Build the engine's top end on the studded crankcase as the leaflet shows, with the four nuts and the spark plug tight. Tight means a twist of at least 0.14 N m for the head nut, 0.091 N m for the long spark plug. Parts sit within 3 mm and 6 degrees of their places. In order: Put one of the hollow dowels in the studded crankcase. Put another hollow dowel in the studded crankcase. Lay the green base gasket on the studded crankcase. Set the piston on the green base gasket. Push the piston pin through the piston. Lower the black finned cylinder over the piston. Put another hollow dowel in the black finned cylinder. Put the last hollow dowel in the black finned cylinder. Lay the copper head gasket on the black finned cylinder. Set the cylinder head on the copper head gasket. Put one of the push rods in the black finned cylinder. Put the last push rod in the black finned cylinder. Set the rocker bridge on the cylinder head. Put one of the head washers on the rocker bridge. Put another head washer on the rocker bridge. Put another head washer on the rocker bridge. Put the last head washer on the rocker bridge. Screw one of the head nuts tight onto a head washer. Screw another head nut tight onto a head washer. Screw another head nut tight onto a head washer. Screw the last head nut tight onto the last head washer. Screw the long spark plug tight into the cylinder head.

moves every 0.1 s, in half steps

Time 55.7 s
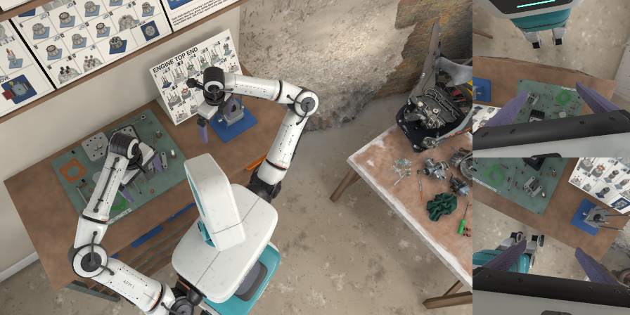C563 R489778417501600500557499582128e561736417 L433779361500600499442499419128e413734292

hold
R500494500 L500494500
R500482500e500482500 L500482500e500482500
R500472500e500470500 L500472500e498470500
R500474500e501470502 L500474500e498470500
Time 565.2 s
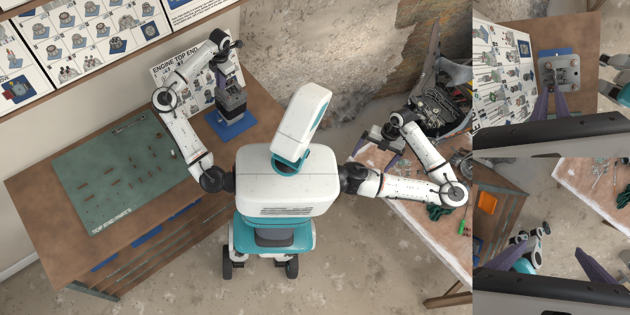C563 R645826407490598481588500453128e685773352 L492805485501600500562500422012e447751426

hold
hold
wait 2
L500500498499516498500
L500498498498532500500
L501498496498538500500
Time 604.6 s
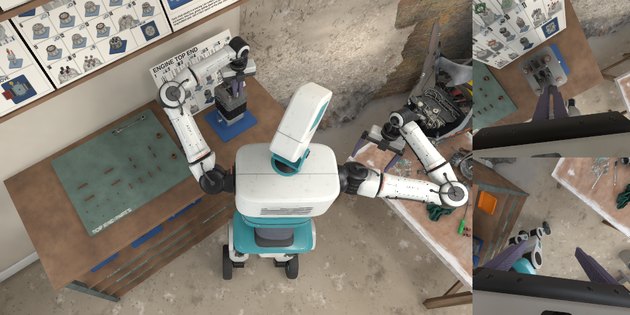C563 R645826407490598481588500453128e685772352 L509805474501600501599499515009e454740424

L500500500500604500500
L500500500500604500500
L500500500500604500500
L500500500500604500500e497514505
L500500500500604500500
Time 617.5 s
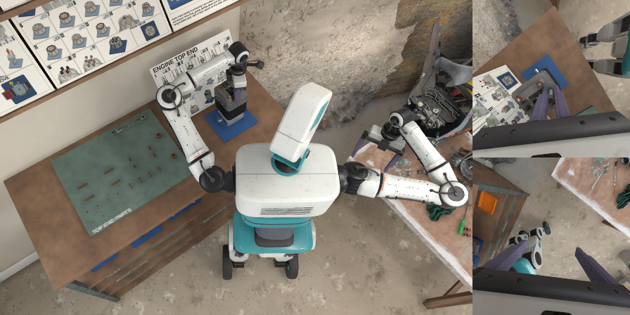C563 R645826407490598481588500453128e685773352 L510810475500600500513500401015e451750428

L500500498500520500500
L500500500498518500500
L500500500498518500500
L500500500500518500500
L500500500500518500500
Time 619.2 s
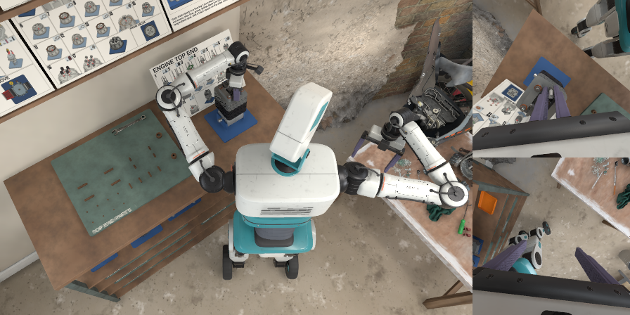C563 R645826407490598481588500453128e685773352 L510810475500600499482500402015e450752429

L500500500500512500500
hold
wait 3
L500500500500500500514
L500500500500500500505
hold
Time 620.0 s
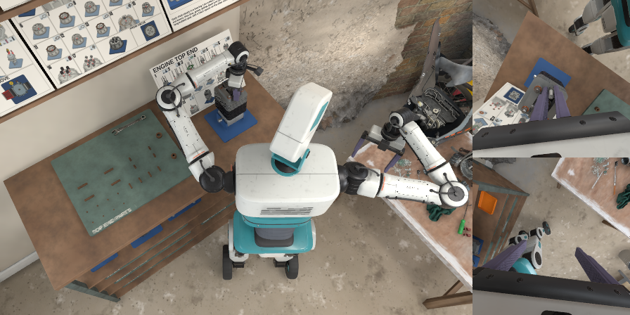C563 R645826407490598481588500453128e685773352 L510810475500600499477500403018e450753429

hold
hold
hold
L500488500
L500468498
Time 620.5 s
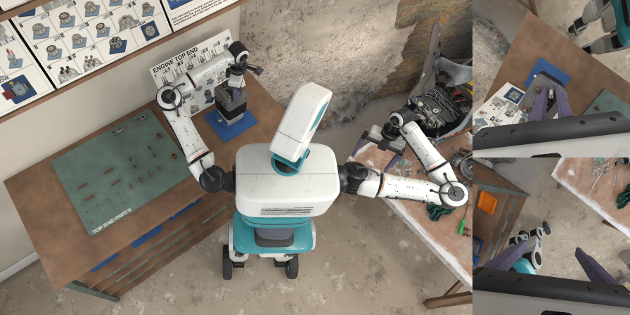C563 R645826407490598481588500453128e685773352 L510810475500600499477499403020e451752429

L502456500
L502452500
L500454500
L500458500
L500468500
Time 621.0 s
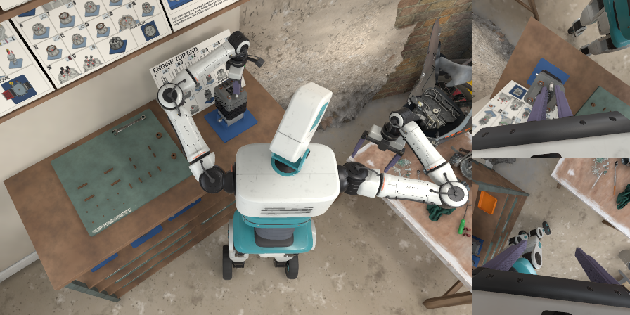C563 R645826407490598481588500453128e685773352 L510797475500600499477500403020e453748428

hold
L500498500
hold
hold
L511490482500500500511
L526480463500500500536
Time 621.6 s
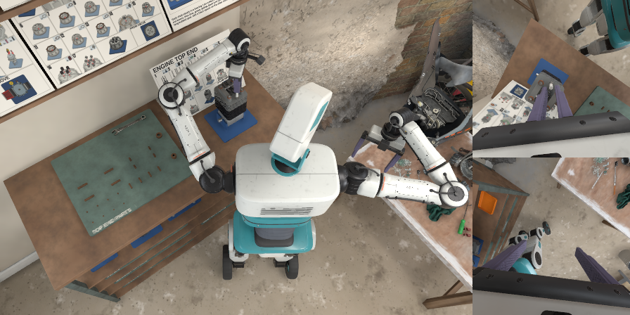C563 R645826407490598481588500453128e685773352 L511795474500600499477499403020e454746428

L544484439e505476489
L557494422500500500540
L559498420500500500540
L555498427498500500536
L548500442
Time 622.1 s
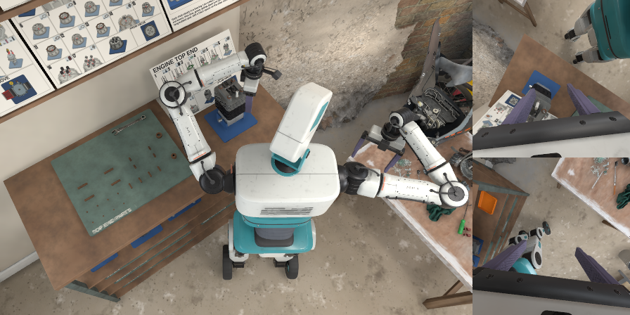C563 R645826407490598481588500453128e685772352 L525792455500600500477500403090e457741426

L535500457
L520500476
hold
hold
hold
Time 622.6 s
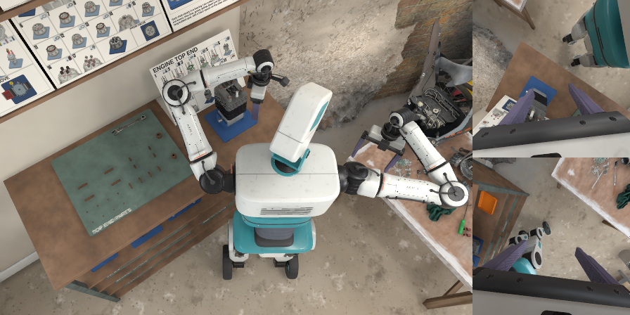C563 R645826407490598481588500453128e685772352 L530792449500600499477499403090e459739426

hold
hold
hold
hold
hold
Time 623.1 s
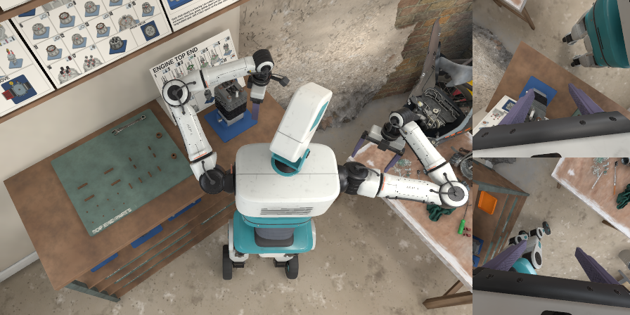C563 R645826407490598481588500453128e685772352 L530792449500600499477499403090e459739426

hold
hold
hold
hold
hold
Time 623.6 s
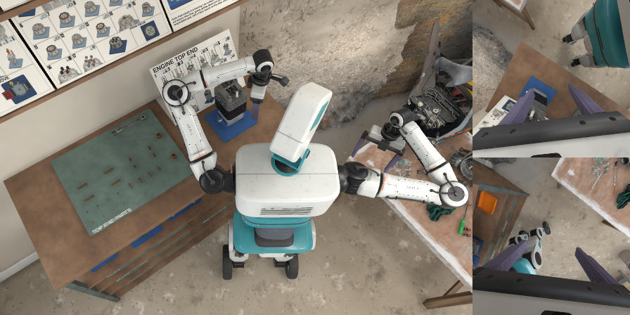C563 R645826407490598481588500453128e685772352 L530792449500600499477499403090e459739426

done
